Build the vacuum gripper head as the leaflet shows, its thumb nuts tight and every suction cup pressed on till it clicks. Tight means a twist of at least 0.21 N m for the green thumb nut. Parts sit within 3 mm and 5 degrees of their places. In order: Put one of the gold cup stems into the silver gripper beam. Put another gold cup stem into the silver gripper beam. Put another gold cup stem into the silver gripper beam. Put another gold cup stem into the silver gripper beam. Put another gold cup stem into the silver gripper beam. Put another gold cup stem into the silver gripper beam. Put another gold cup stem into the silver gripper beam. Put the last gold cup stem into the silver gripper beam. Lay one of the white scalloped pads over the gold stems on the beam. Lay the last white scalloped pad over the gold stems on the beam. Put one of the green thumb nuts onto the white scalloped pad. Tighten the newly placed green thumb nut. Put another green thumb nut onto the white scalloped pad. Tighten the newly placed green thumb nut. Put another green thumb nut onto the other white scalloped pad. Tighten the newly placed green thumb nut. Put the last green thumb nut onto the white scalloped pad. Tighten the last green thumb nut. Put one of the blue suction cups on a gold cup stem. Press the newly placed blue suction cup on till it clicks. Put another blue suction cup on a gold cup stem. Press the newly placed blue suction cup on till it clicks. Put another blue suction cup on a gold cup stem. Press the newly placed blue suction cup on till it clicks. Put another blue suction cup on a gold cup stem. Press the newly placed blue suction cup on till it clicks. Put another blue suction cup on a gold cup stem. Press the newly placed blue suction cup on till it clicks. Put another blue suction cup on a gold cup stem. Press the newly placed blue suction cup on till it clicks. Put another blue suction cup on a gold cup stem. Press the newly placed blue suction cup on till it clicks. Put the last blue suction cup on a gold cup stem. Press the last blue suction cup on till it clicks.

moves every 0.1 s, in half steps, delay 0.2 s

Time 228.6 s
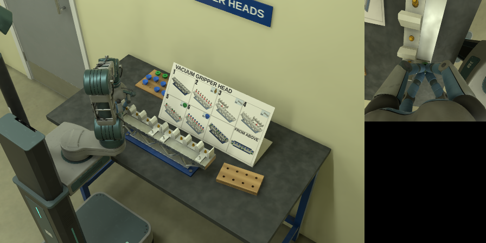C545 R413855620501600501403501477006t500488657i513500657m500513657r486500658e412757555

R500512498500612500500
R502512498498612502500
R502512498500612502500r503500499
R501512496500612500500
R501510496500612500500t500497501
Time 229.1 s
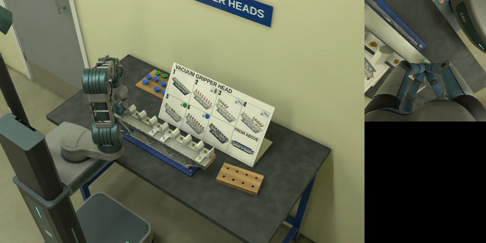C545 R413855620500600500428500569006t500488657i513500657m500513657r486500658e411756556

R501510496500612500500r504500498
R501510496500612500500
R501510496500612500500t500497502i501500502
R501510496500612502500i502500502m500499500r505500498
R501510496498612502500e491502504
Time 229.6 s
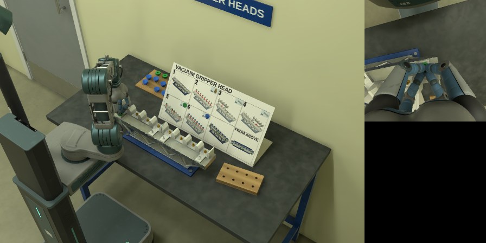C545 R413855620500600501519499598007t500487657i512500657m500514657r485500658e411756556

R499512496498612500500r506500498e489504504
R499512496498612500500
R499512496498612500500t500496502r506500497
R499512496498612500500
R499512496500612500500i503500501r507500496
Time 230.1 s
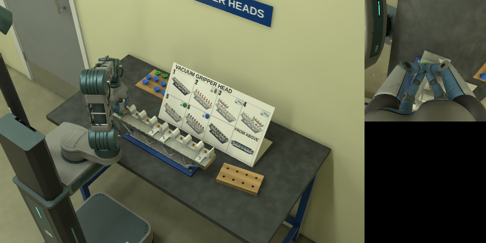C545 R413855620500600500593500538007t500488657i512500658m500514658r486500658e409757556

R500512498500612500500
R502512500500612500500m500496498r504500498
R502510502498612500500r499500501
R502510500498614500500m500496498r498500501e489504506
R502510500500602500500e487506506
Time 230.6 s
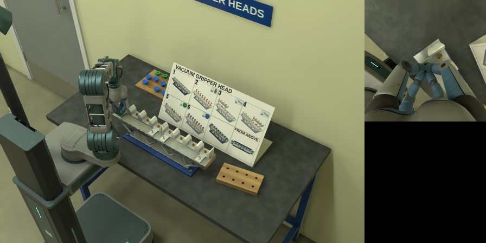C545 R412855620500600501583500444008t500488657i512500657m500515658r489500656e408757555

R502510500500584500500t500495502i503500502m500496498
R504510501498556500500m500496498
R504510501498528500500
Ri504500502
hold
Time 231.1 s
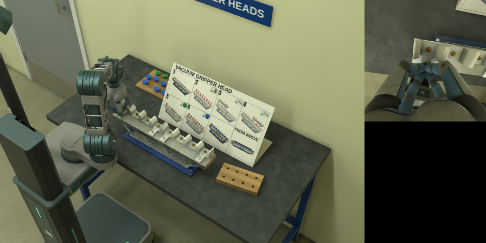C545 R413855620500600500526500404008t500487657i512500657m500513657r487500657e406758555

hold
R502504500
R500496500500498500500
R500496502500480500500m500499500
R500498500500454500500t500501500i500500499m500501501
R500500500498428500500t500503499i498500499
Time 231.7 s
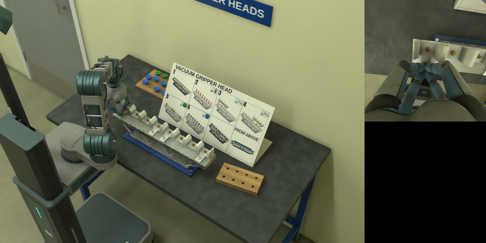C545 R413854620500600500526500403008t500484659i515500659m500512657r487500657e406758555

R500500500500408500500
R500500500500400500500t500502499i498500499
R500500500500398500500
R500500500500398500500t500501499
R500500500498398500500
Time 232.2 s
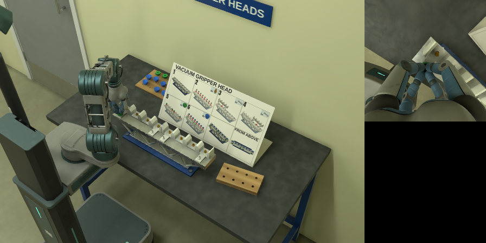C545 R412854620500600500580500440008t500486658i514500658m500513658r487500658e408757555

R500500500498396500500
R500502500500400500500
R500500502500416500500
R500500500500438500500
R500500500500464500500
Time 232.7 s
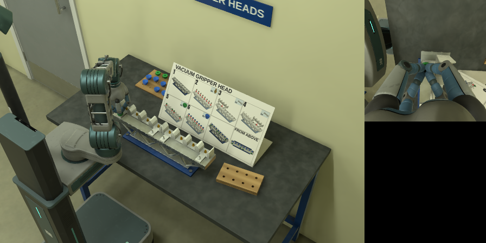C545 R412854620500600500596500527007t500487657i513500657m500513658r487500658e410757555

hold
hold
hold
hold
R502504500
R502506500
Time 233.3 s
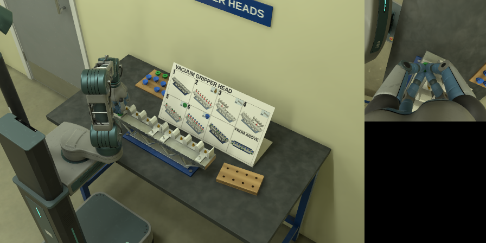C545 R412854620500600500584500555007t500487657i513500657m500513658r487500658e410756555

R502510500
R500514500
R500520500m500501500
R500524500498502500500
R500524500498514500500
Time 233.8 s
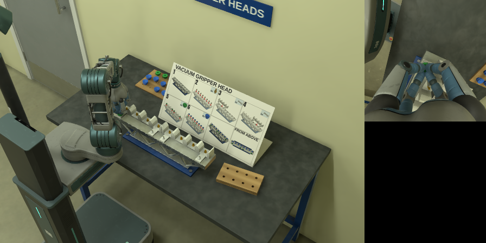C545 R413855620500600501584499554007t500487657i513500657m500512657r487500657e410756556

R500524500498530500500t500500501e492506511
R502524500500546500500i500500501r500500501
R502524500500560500500
R502524500500566502500m500502501
R502524502500566500500i502500502
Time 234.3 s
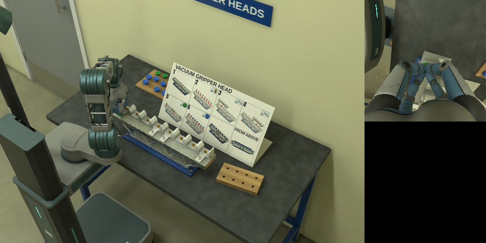C545 R413855620501600500593499538005t500488657i512500657m500512657r488500657e409757556

R502524500500566500500t500498502
R500524500498568500500t500497502i502500501r498500502
R500524500498568500500m500502502
R500524500498566500500t500496502i503500501
R502524500500556500500r497500502
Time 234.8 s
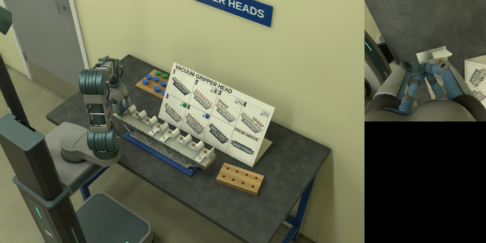C545 R413855620500600500598500480004t500489657i511500657m500513657r488500657e409757556

R500524500500542500500t500495502i501500501
R500524500500524500500m500503502r496500503
hold
Rt500495503
Ri501500501r495500503
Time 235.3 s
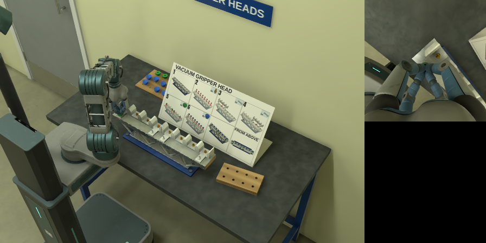C545 R413855620500600501582500442004t500488657i512500657m500512657r489500657e408757556

Rm500504503
Ri502500501m500503502
Rt500494503r494500503
R500526500498522500500i501500501
R498526500498558500500
R498526500498586500500r493500503
R500526500500598500500m500504502e488508510
R500526500500578500500t500493503
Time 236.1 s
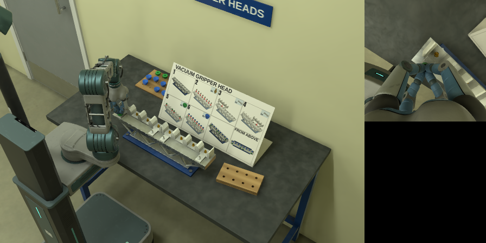C545 R413855620500600500570500428005t500488657i512500657m500512657r488500657e408757556

R500526500500542500500r493500503
R500526500i502500500
Rm500505501
Rr493500503
Rm500505502
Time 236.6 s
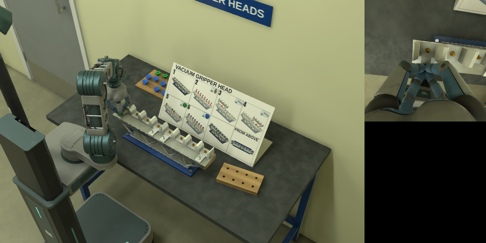C545 R413855620500600501525501403005t500488657i512500657m500512657r488500657e406758556

Rt500493503
Ri502500501
Rr492500504
Rt500492503
R500524500m500504503
R500518500
R500508500r491500504
R498502500t500496502i502500502m500505503
R498496498500498500500t500499498i507500501m500511502r486500503
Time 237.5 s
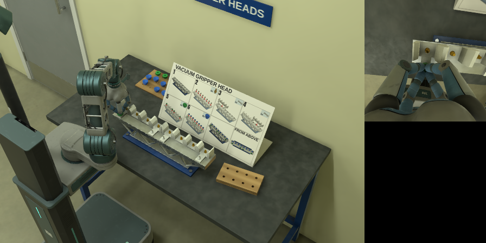C545 R413855620500600501524500403011t500482659i513500657m500513657r488500657e406758556

R498494498500484500500t500494498i512500500m500519501r482500501
R500496500500466500500i510500499m500514499r492500498
R500500500500444500500t500495499m500505498r499500497
R500500500500426500500m500498499r503500498
R500500500500420500500m500497499
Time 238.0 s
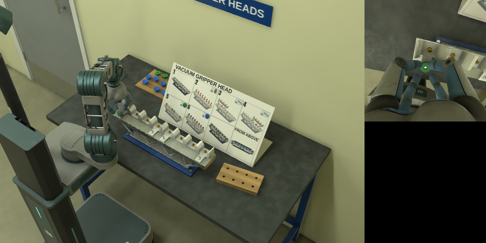C545 R413854620500600500540500409034t500475658i524500658m500529659r471500659e407758555

R500502500498420500500
R500502500498432500500
R500500500500448500500
R500500500500470500500
R500500500500488500500
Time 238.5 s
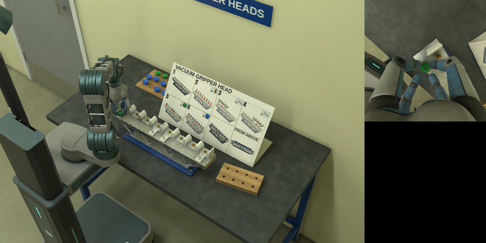C545 R413854620500600500588500453032t500475657i525500657m500526657r474500658e408757555

hold
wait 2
R502504502
R501508504
R501512504
R500516502
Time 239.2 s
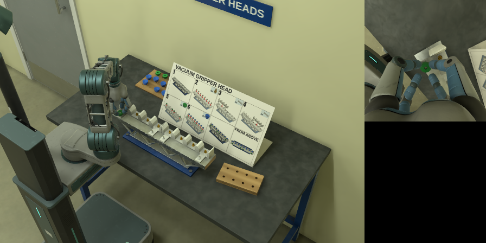C545 R413854620500600500592500461032t500475657i525500657m500526657r474500658e409757555

R500518500
R500516498
hold
hold
hold
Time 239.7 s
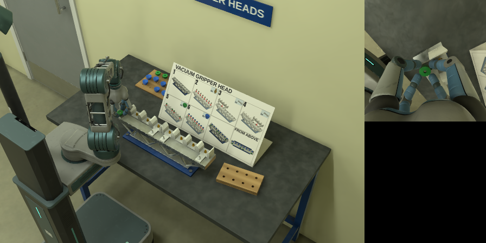C545 R413858621500600500592500461032t500475657i525500657m500526657r474500658e409757558

Rt500504500i495500500m500495500r505500500
hold
Rt500504500i495500500r505500500
Rt500505500i495500500m500501500r501500500
Rt500506497i489500495m500489495r511500495
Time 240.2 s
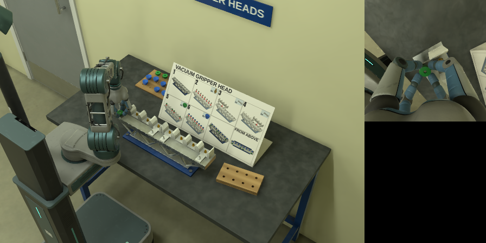C545 R413858620500600500592500461026t500477657i522500658m500523658r477500658e409757558

Rt500513493i479500488m500478488r523500488
Rt500513492i478500487m500477488r524500487
hold
Rt500514493i476500487m500476487r525500486
R500500500500502500500t500517491i472500483m500472484r529500483
R500500500500510500500
R500498500500520500500
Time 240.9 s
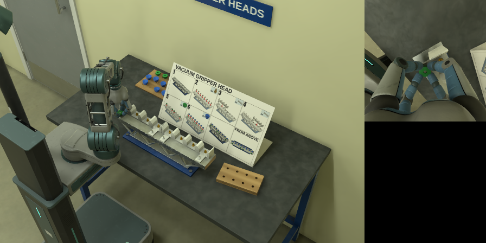C545 R413858620500600500592500461022t500480656i520500657m500521657r479500657e409757558

R500498502500532500500
R500500502500542500500t500515492i475500485m500475486r526500485
R500500500502546500500t500517491i473500483m500473483r529500482
R500498500502546500500
R500498500500540500500m500472484
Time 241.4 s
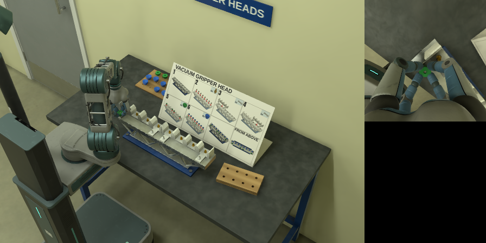C545 R413858620500600499579499439022t500480656i520500657m500521657r479500657e409757558

R500498502500530500500m500473484r529500483
R500498502500518500500
Re492504498
hold
hold
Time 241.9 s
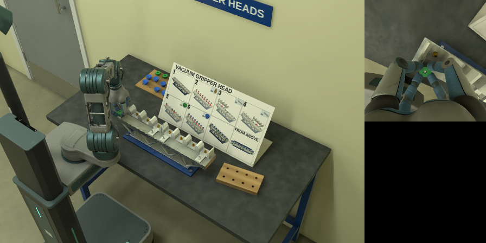C545 R413858620500600500561499421021t500480656i520500657m500521656r479500657e408758558

hold
Rt500508496i486500493m500486493r515500493
Rt500499500i501500500m500499500r501500500
Rt500498500i502500500m500502500r498500500
Rt500497500i503500500m500502500r498500500
Rr499500499
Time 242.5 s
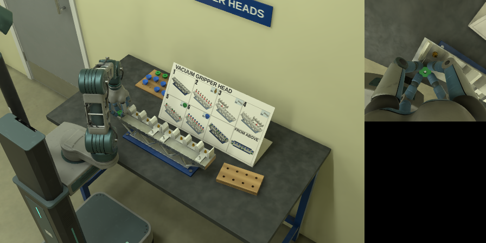C545 R413858620500600500561500421023t500479656i520500657m500521657r478500657e407758558

Rt500499500i501500500
Rt500501500m500500499
R500498498t500501500
hold
hold
R500500500
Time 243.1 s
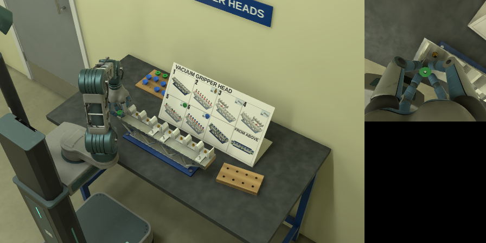C545 R413858621500600500560500420028t500477656i523500657m500524657r476500657e407758558

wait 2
R500480500t500499500i501500500m500501500r498500500
R500460502
R501450504t500498500i503500500m500502500r497500500
R502452509500496500500t500497501i503500500m500502501
R503464517500484500500t500497501i503500500m500502501
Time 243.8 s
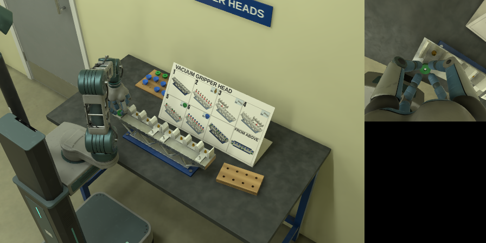C545 R413855621500600500560500420028t500477656i523500657m500524656r475500657e407758556

R503478525500472500500t500497501
R504488533498466500500
R505492540498462500500
R504492544500460500500m500501500
R506492544500460500500
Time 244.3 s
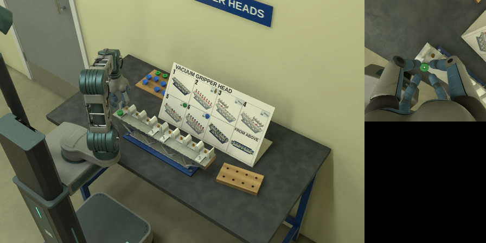C545 R414845626500600500573500432034t500473657i527500657m500527657r473500657e409757557

R506492542500462500500
R506492542500462500500
R506492542502460500500
R506492542502460500500
R506492542500462498500
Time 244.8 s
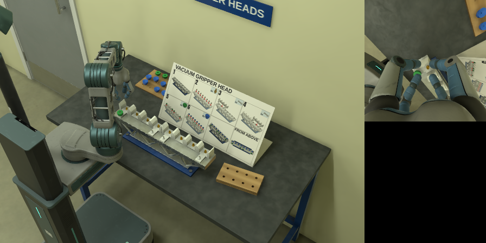C545 R415843637500600499592500462036t500473657i527500657m500527657r473500657e411758568

R506494542500462498500
R508496542500460500500
R510498541500460500500
R510500541500462500500
R508502540500462500500
